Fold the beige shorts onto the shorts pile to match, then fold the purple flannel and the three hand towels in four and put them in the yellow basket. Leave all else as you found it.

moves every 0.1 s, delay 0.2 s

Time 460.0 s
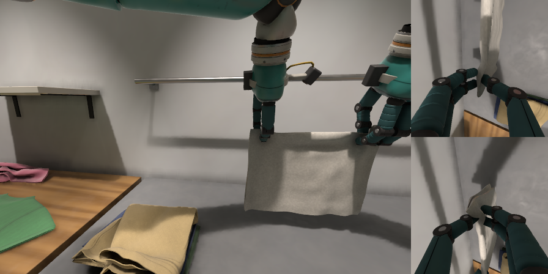C513 R574518338507591540485541410001t500492644i512510646m488510646e614462254 L526519346512591539486541410003t500510644i512489646m488491646e448465300 E508513

E421560
E446541
hold
hold
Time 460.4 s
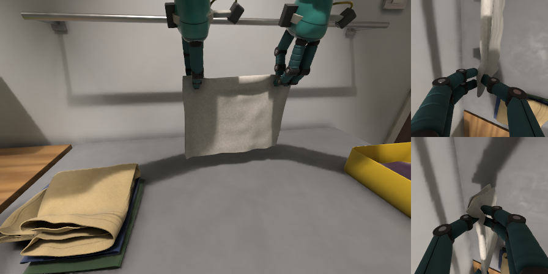C528 R535514357494591541515541410001t500492644i512510646m488510646e601457291 L488514349499591541516541410003t500510644i512489646m488491646e428460281 E490527

hold
hold
hold
hold
hold
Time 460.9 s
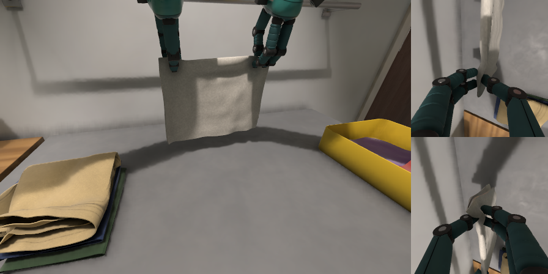C530 R528513359491591540521541411001t500492644i512510646m488510646e597456297 L481513349496591541522541411003t500510644i512489646m488491646e425459277 E486530

hold
hold
R500504500 L500504500
R500509500 L500508499
R500514499 L500513498
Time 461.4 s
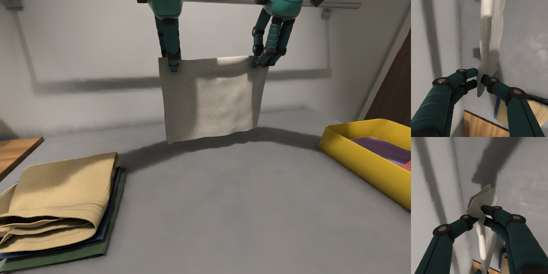C530 R528513359491591540521541411001t500492644i512510646m488510646e597456297 L481513349496591541522541411003t500510644i512489646m488491646e425459277 E486530

R501516498501500501500 L500516498501500501500
R502517495 L501517496502500501500
R503515492502499501500e507502496 L503515492502500500500
R504513485503499501500 L503513485503499500500
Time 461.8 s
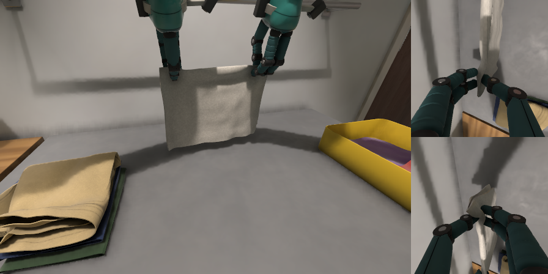C530 R528518359491591540520542411001t500492644i512510646m488510646e597459297 L481519348495591541521541411003t500510644i512489646m488491646e425462277 E486530

R505511480503500501500 L504511479504500501500
R506511478503500501500 L506511478503500501500
R505511479503500501500 L506511479502500501500
R505512480502500500500 L504513480502500501500
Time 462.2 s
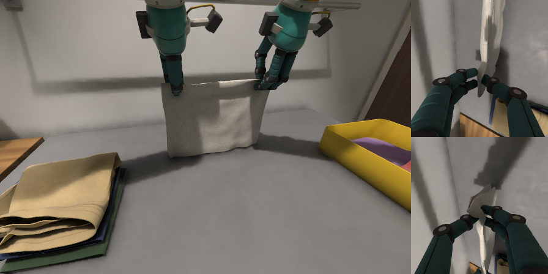C530 R529524353489589544520545413001t500492644i512510646m488510645e602460295 L482525342495589546521546414003t500510644i512489646m488491646e422464276 E486530

R505514481502500500500 L503514481502500500500
R504514482502500501500 L504514482502500500500
R504514482502500501500 L504515482502500501500
R505514483502500500500 L504515482502500501500
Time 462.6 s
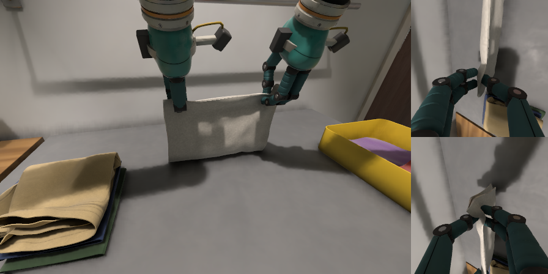C530 R531530344488587548520549415001t500492644i512510646m488510645e607462291 L484530333494587549521549415003t500510644i512489646m488491646e420467276 E486530

R504516483502500500500 L504515484
R503516484 L504516485501499500500
R504517485501500500500 L504517484502499500500
R504517485501500500500 L503517484
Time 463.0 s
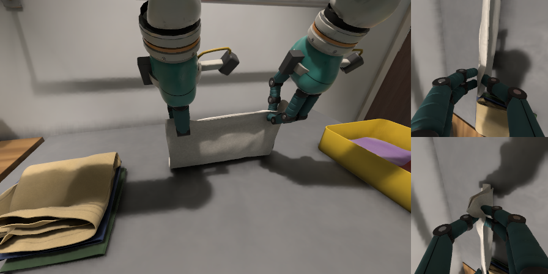C530 R533536336487585550520552417001t500492644i512510646m488510645e610465289 L486537325493585551520552417003t500510644i512489646m488490646e420470276 E486530

R503517484501500500500 L503517485501500501500
R503517485 L503518485
R504518485501500500500 L504518485
R504518486 L504517486
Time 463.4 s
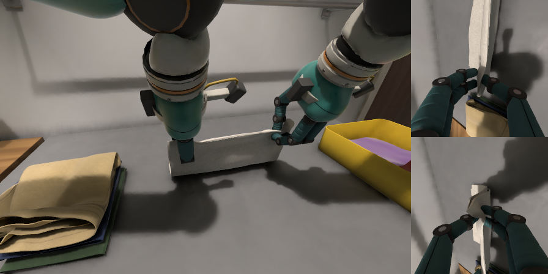C530 R535544329487585552519553418001t500492644i512510646m488510645e612469288 L487544319492584553521554418003t500509644i512489646m488490646e421475276 E486530

R503518486 L503518486
R503518486 L503518487
R504518486 L503518486
R504518486 L504518485
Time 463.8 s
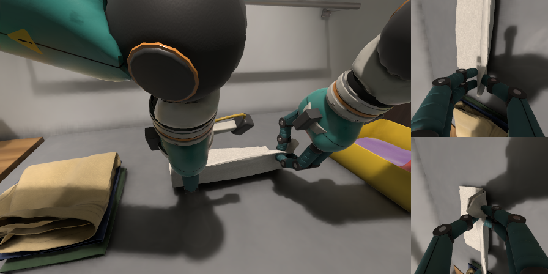C530 R536552323487584553519554418001t500492644i512510646m488510645e613475287 L489552312492584554521554418003t500509644i512489646m488490646e423480276 E486530

R503517486 L504517485
R503515486 L503515486
R503513488 L503512488501500500500
R502510491 L502510491
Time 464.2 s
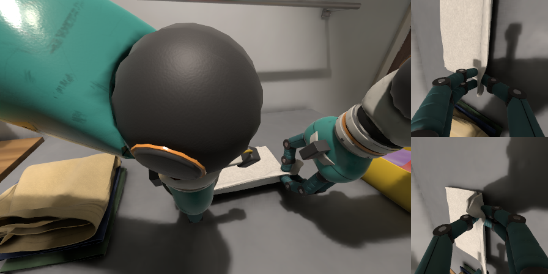C530 R538560317487584553519554418001t500492644i512510646m488510645e613480286 L490560306492584553521554418003t500509644i512489646m488490646e425486275 E486530

R501507494 L501507494
L500503497
R500501499 L500501499
hold
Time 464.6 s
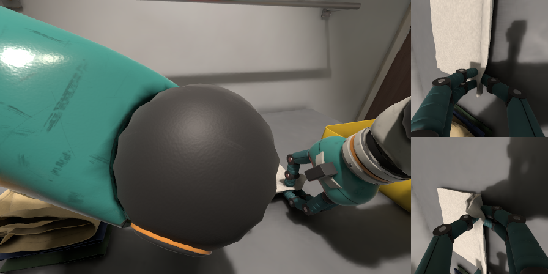C530 R539564313487584553519554418001t500492644i512510646m488510645e614484285 L491565302492584554521555419003t500509644i512489646m488490646e426490275 E486530

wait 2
R500499500 L500499500
R500498499t500506497i500494498m500495498 L500497499t500493497i500506498m500505498
R501498499t500494500i500504500m500505500 L500496499500501500500t500505500i500497500m500495500
R501498499t500493501i500505501m500505501 L500497499t500507501i500496500
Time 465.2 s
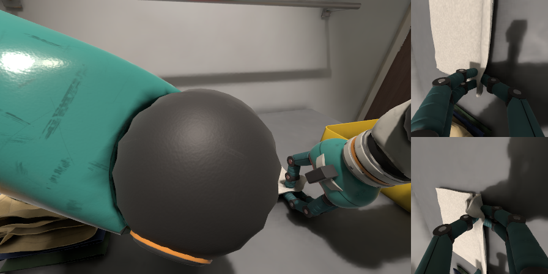C530 R539564312487584553519554418001t500492644i512510646m488510645e614484285 L491565301492584554521554419003t500509644i512489646m488490646e426490275 E486530

R502498495t500484501i500515500m500515501 L501497495t500516501i500486500m500485500
R502497490t500492501i500507500m500507501 L502496491t500508501i500494501m500494501
R503497487t500488500i500511500m500511500 L503496489t500511501i500489501m500489501
R503496487500501501500t500491500i500508500m500508500 L503496490500500499500t500508500i500492500m500492500
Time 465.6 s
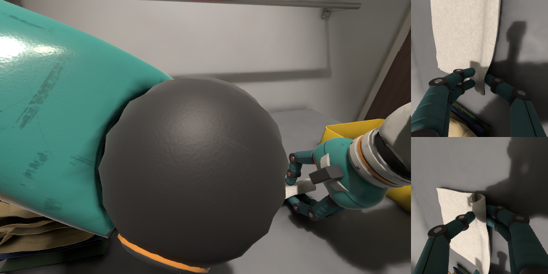C530 R539563310487584553519554418020t500481645i512518646m488518646e615484284 L492563299492584554520554419021t500520645i512482646m488482646e426489275 E486530

R502493492499502501500t500493500 L502494494499498498500t500507500
R500490497497503501500e499490503 L500490499498496498500
R498484500495505501500 L498484502496494496500m500498500
R497480500494506502500 L497480504495493494500
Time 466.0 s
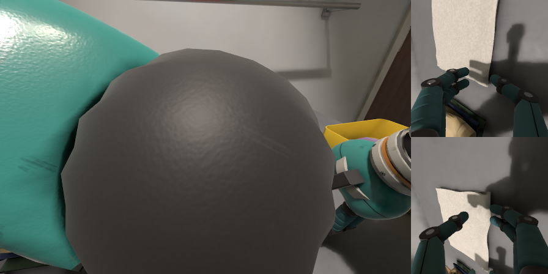C530 R540561306487584552517553417038t500472645i512527646m488527646e616483283 L493561296493584553523553419038t500529646i512473646m488473646e426489275 E486530

R495479500493508503500 L497479505495491493500
R494481500492509503500 L496481505494489493500
R494485500493510503500 L495486508494488493500
R492490500495512503500 L495490511495488494500
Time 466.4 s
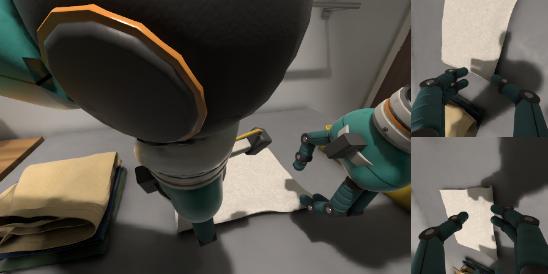C530 R538552306489589545506546411039t500471645i512528646m488528647e615476285 L492552298495589546537544419040t500529645i512472646m488472646e422485275 E486530

R490492500495513503500 L494493513496487494500
R488493500495513503500 L493493515496487494500t500499500
R487494500496512503500t500504500i500497500m500497500 L493494518496487494500t500496499i500503500m500503500
R486495500496512503500t500499500i500501500m500499500 L493494519496487494500t500499500i500500501m500499500
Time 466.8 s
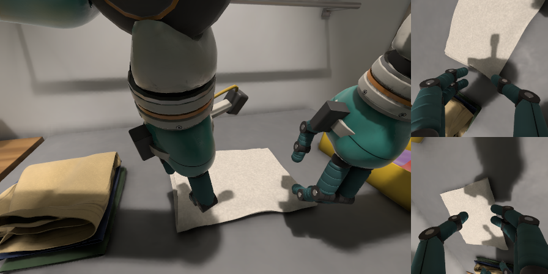C530 R535548305492592539490538408039t500471645i512528646m488528647e612474288 L489548302495592539554535424040t500529645i512472646m488472646e418484274 E486530

R484495500495513503500t500504499i500497499m500496499 L492495520496487494500t500496499i500503499m500503499
R483495499495513503500t500499500i500500501m500501500 L492496521496487494500t500501500i500500501m500499500
R483496500496512502500m500501500 L492497521496487494500i500501500
R482497500496512502500t500499501i500501501m500501501 L493497520496487494500t500501500
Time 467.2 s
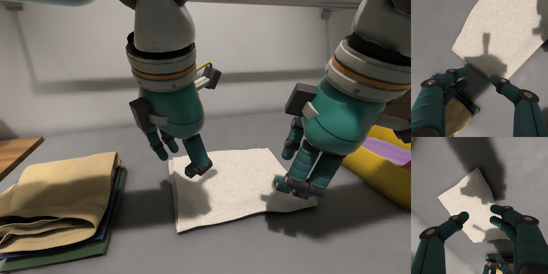C530 R528545305495594533468530410036t500473645i512526646m488525646e605476293 L486545311497595531573523436036t500526645i512474646m488474646e416484273 E486530

R482498500495513503500i500499500 L494498519496487494500t500500501m500500501
R482499500495513503500i500500499 L494498517496488494500
R482499500496513503500 L495499515496488495500m500501500
R482499499496513502500 L496500514496487496500
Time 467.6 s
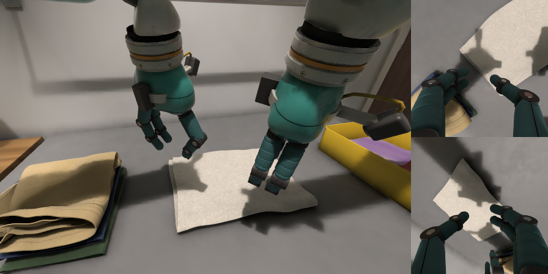C530 R521544305498596528452523415037t500472645i512527647m488527647e597479298 L483544319500597525585513449037t500527645i512474647m488473646e415484273 E486530

R483501499496513501500 L497500513496487496500
R482502499496514500500 L497501513496487497500
R481502499496515500500i500500501 L497502512496487498500
R481502500497514500500 L497502512496488497500
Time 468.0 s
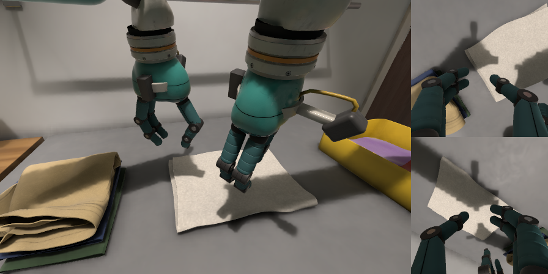C530 R513544305500598522435517426037t500473646i512526646m488526647e588482301 L481544325503598519594504466036t500527646i512474647m488474647e417485273 E486530

R480503500497514500500 L498503511496488497500
R479505499496514500500 L498505510496487497500
R479505498496514500500 L497505511496487498500
R479505498496514500500 L497505510496488498500
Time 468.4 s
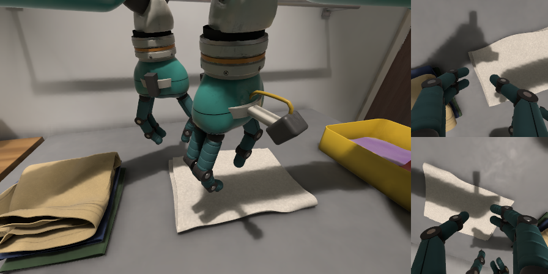C530 R505545304504599516420513441037t500473646i512527647m488526647e577485304 L480545330504599513599498485036t500527646i512474647m488474646e421486274 E486530

R478506499497514500500 L498506509496488497500
R477507499497514500500 L499507508496487497500
R479507499497513500500 L498507508496488498500
R482506499497511500500e482503498 L499506506497491498500
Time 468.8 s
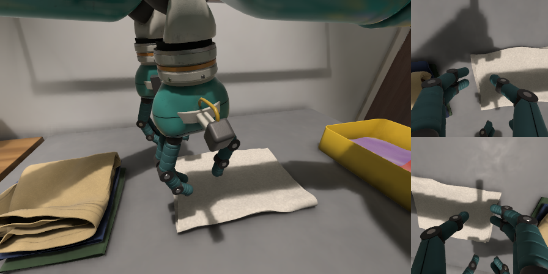C530 R494548303508599508408510462037t500473646i512527647m488526647e566489305 L479548335506600506599493507036t500527646i512474647m488474646e425487275 E486530

R487505499498508500500 L500505504498493498500
R491503500499506501500 L499503503499495499500
R496503500 L500503501499497500500
hold
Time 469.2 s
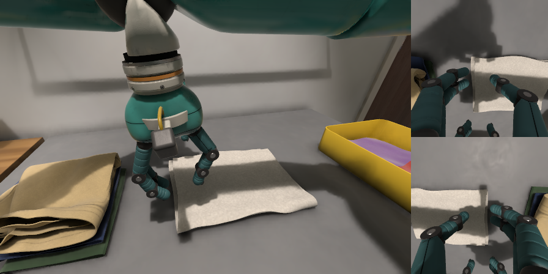C530 R487551303509600503403509476037t500473646i512527647m488526647e557492304 L479551337509600503597491521036t500527646i512474647m488474646e429488275 E486530

R500500500500500500500
hold
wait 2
L499500501
hold
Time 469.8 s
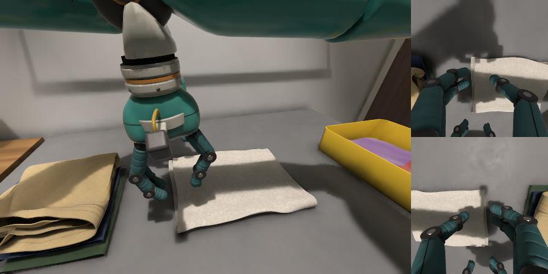C530 R486551303508600502403509478037t500473646i512527647m488526647e556492304 L479551337508600502597491523036t500527646i512474647m488474646e430489275 E486530

hold
hold
R500503500 L501503500
R501507499 L501507500t500501500
R501511499 L501512500
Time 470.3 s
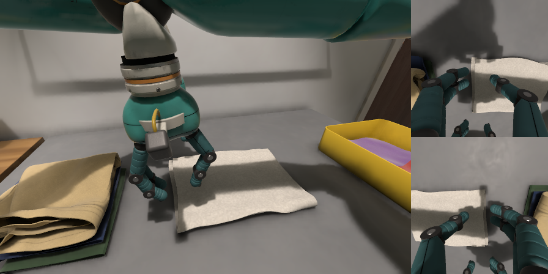C530 R486551303508600502403509478037t500473646i512527647m488526647e556492304 L478551337508600502597491523036t500527646i512474647m488474646e430489275 E486530

R502515500t500499500m500501500 L501514500i500499500m500499500
R503518499 L501517499
R503519498i500501500 L501519498
R502518499 L501519499
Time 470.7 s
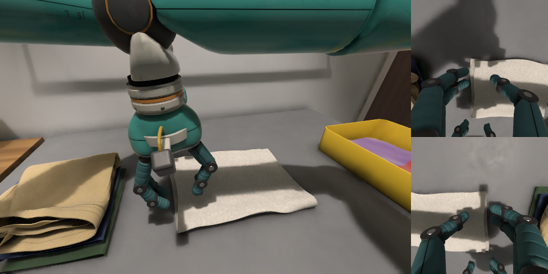C530 R487557303508600502403509478037t500472646i512527647m488527647e557495303 L479557337508600502597491523037t500528646i512474647m488474646e431491275 E486530

R502516500 L500516499
R502512500 L500512500
R501508500 L501508500
R500504500 L501504500
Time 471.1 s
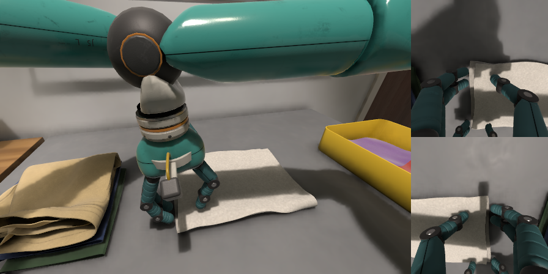C530 R488565302508600502403509478038t500472646i512527647m488527647e557499302 L479564337508600502597491523038t500528646i512473647m488473646e433494274 E486530

hold
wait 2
R501502500 L500502500
R501503500 L500504500
R500504500 L500504500
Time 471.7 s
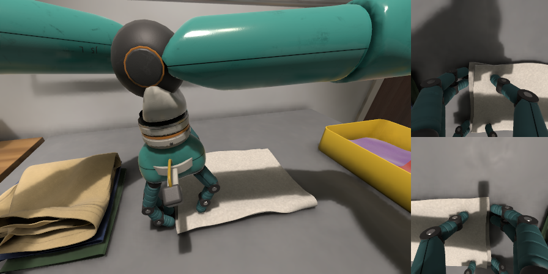C530 R488566302508600502403509478039t500472646i512527647m488527647e558500301 L479566337508600502597491523038t500528646i512473647m488473646e434496274 E486530

R500504500 L500504500
R500504500 L500505500
R500505500 L500505500t500501500
hold
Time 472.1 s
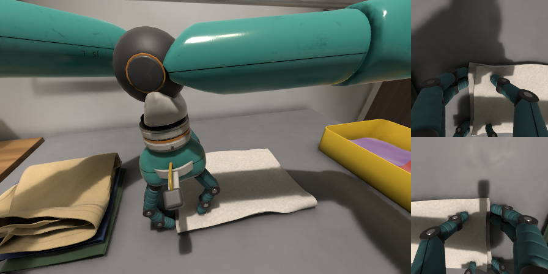C530 R488568302508600502403509478038t500472646i512527647m488527647e558501301 L479567337509600502597491523038t500528646i512473647m488473646e434496274 E486530

Ri500501500m500501500
L500505500
R501504500m500502500 Li500499500
R501503500 L500504500t500501500m500499501
Ri500502501
Rt500501500 Lm500498501
Rm500502501 Li500499501
hold
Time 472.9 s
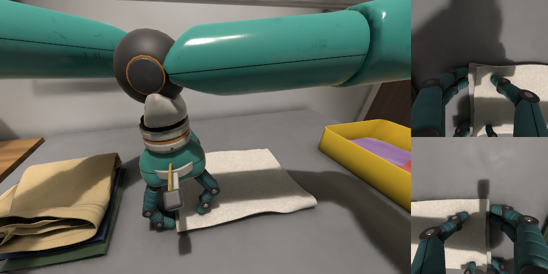C530 R488568302508600502403508478039t500471646i512527646m488527646e558501301 L479568337508600502597491523038t500528645i512473646m488473646e434496274 E486530

hold
Rt500503499i500499500m500499500 Lt500498500i500501500m500501500
R502504500500500499500t500508498i500495499m500494499 L502503500500500499500t500493498i500505499m500505499
R504504501t500513496i500490498m500490498 L503503501t500487497i500510498m500510498
R505503501t500514496i500489497m500489497 L503504501t500486496i500511497m500511497
R504503501500500499500t500511497i500491498m500491498 L503503501500500499500t500489497i500509498m500509498
R503502500t500508499i500493499m500493499 L502502500t500492498i500507499m500507499
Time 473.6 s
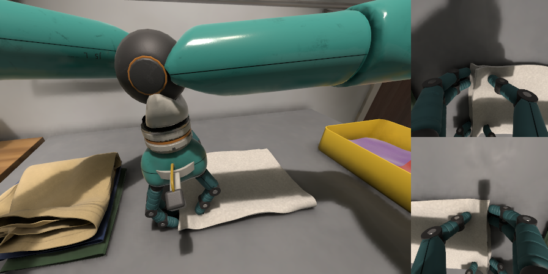C530 R489568303509600503403509478025t500479643i512521645m488521645e558501301 L480568337509600502597490523025t500521643i512479645m488479645e435496274 E486530

R502502500500500499500t500506499i500494499m500495499 L502503500t500494499i500506499m500506499
R503503500t500505500m500495500 L502503501t500495500
R503503500500500499500t500505499i500495499m500495499 L502504501500500499500t500495499i500505499m500505499
R504504501t500505499 L503504501t500495499m500505499
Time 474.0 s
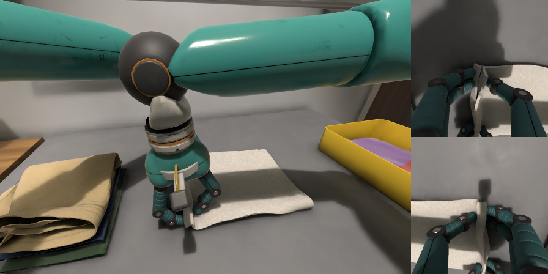C530 R490568303510599503403511478010t500487641i512514644m488514644e559501301 L482568337510599503597489523010t500513641i512486644m488486644e436497274 E486530

R503504501500500499500t500505499i500494499m500495499 L503504500t500495499i500505499m500506499
R504504500t500505499m500495499 L503505500500500500500i500505499m500506499
R504504500500500499500m500494499 L503505501t500495499i500506499
Rt500505499i500494499 L502505500500500499500t500495499m500507499
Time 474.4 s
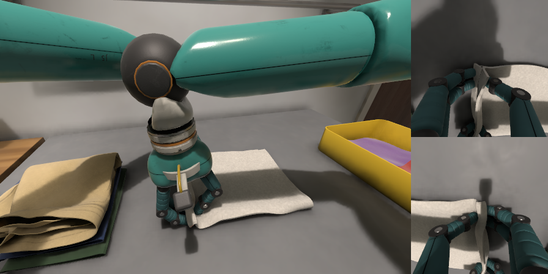C530 R491569303511599504403512478006t500490641i512513644m488513644e559501301 L483568338511599503597488523007t500511642i512486644m488486644e437497274 E486530

R502505500499500499500m500493498 L502504500i500507498
Rt500506498i500493498 Lt500494498
Li500507498m500508498
R502504500i500493498m500493498 Lt500493498
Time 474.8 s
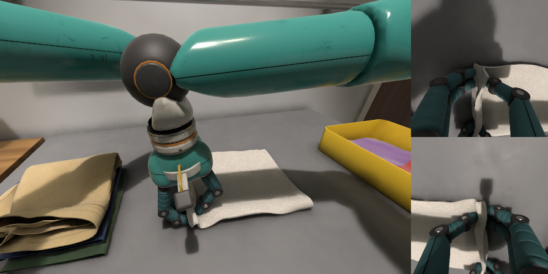C530 R492568303512599504403513477005t500490642i512512645m488512645e559500302 L483568338512599503597487522007t500511642i512487645m488487645e437497274 E486530

hold
Li500508498
hold
Lt500493497
hold
R503502500 L501503500t500492497m500508497
R503498501 L501499500
R502492501t500507498 L501493500
R501486500i500493498 L501486500499500501500i500508497m500508497
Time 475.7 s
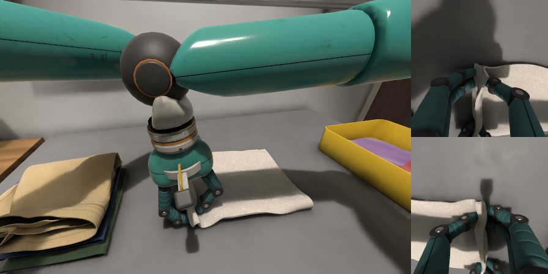C530 R492568303513599503403513477005t500490642i512512645m488512645e559500302 L483568338512599503597487522006t500511643i512488645m488487645e437497274 E486530

R501480499501500501500m500493498 L501480500500500501500
R501477499502500501500t500507498i500493498 L501478499501500500500
R500476498504500502500t500508497i500492497 L500477498502500499500t500492497
R500475497505500503500m500492497 L500476497503500499500
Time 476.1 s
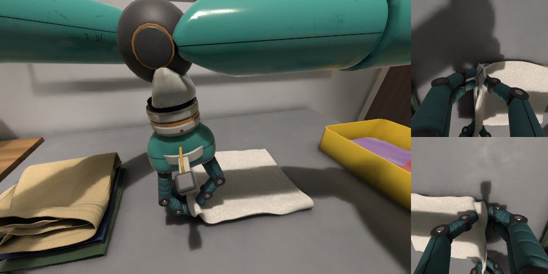C530 R493561303512599505403512477003t500491643i512511645m488511645e560497303 L484561338511599504597488522004t500510643i512489645m488488645e435494275 E486530

R500475497506500503500t500509497 L501475497504500499500
R500476497506500502500 L501476497504500498500i500508497m500508498
R501476496506500502500 L500476496503500498500
R500476496505499503500t500509496i500491497m500491497 L499476497503500498500
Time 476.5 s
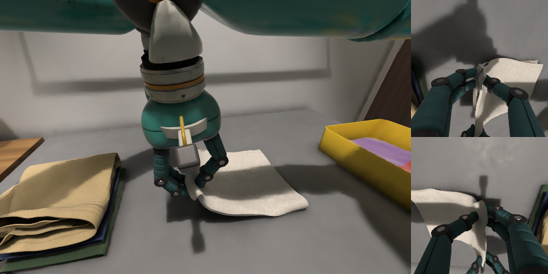C530 R493551302508599512403510478003t500491643i512511645m488511645e562492304 L484551337513599508597486522004t500510643i512489645m488488645e428489275 E486530

R499476496505499503500 L499475497503499499500m500508497
R498476496505500502500e497482504 L497476496503499499500t500491496i500508497m500508497
R496476496505500502500e495474505 L495476495504500498500
R494476495505500502500i500491497e494474504 L494476495504500498500
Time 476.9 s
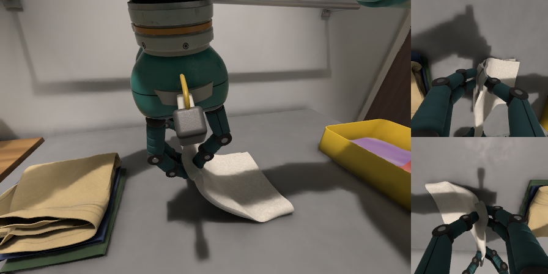C530 R492538301503598522403508478002t500491643i512511646m488511646e563487305 L484538335515598515596482522004t500510643i512489645m488489646e422485275 E486530

R493476494505500503500m500491496e493476503 L493476495503500498500
R493476494505499503500e492474502 L493477494503500498500m500508497
R492477494505499502500i500491496e491475501 L491478494504500499500
R491477494505500502500e490475500 L491477494504500499500
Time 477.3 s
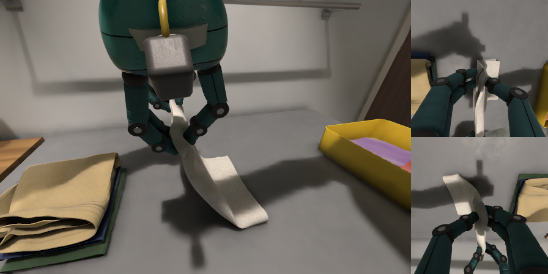C530 R490528299500596529402506479002t500491644i512510646m488510646e561475307 L481528334518596520595478521004t500510643i512489645m488489646e415481273 E486530

R491478494505500503500e490473499 L491478494503500498500
R491479494505500503500e490474498 L490480495502500498500
R490478494504500502500 L489479495502500499500
R488478493504499502500 L488479494502500499500
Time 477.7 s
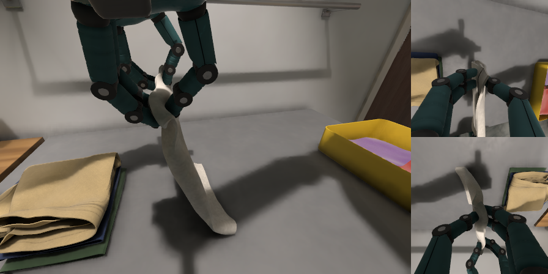C530 R486517297495593537402503478002t500491644i512510646m488510646e556464307 L477517331520594526595474519004t500510643i512489645m488489645e408477271 E486530

R487480493504499502500e485482497 L487481493502500499500
R486480493504500502500e484474494 L486481493502500499500
R485481494504500501500e484474493 L484481494
R484481493505500502500 L483479494502500499500
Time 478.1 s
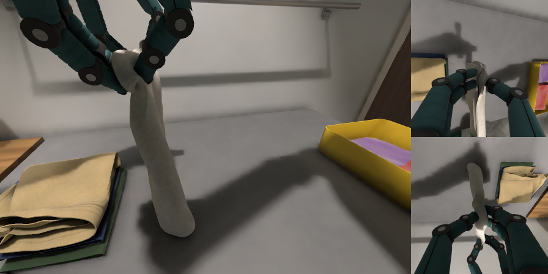C530 R480507294492590543403502478002t500491644i512510646m488510646e551455306 L471508328522593529594472518004t500510643i512489645m488490645e402473267 E486530

R484483493504500502500 L484484494502500499500
R485484494504500502500e485485493 L485485495
R488488495e489482492 L488488495501500500500
R491491496502499501500e493483492 L491491497
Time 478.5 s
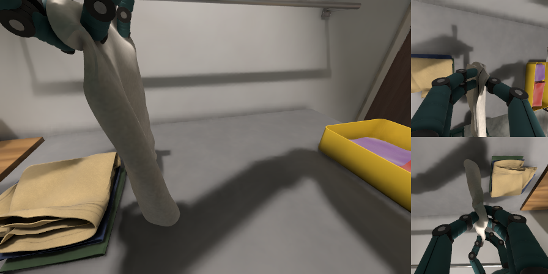C530 R474500291490587548402501478002t500491644i512510646m488510646e543446303 L465500325523592532594471518004t500510643i512489645m488490645e396469263 E486530

R495494497e496489494 L495495498
R498498499e498495498 L498498500500500499500
Re499499500
L500501500500500500500
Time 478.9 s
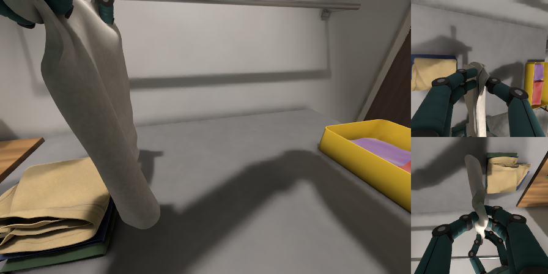C530 R470496289488585551403500477002t500491644i512510646m488510646e539440300 L461496324523592533594470517004t500510643i512489645m488490645e393467261 E486530

hold
hold
hold
L500501501
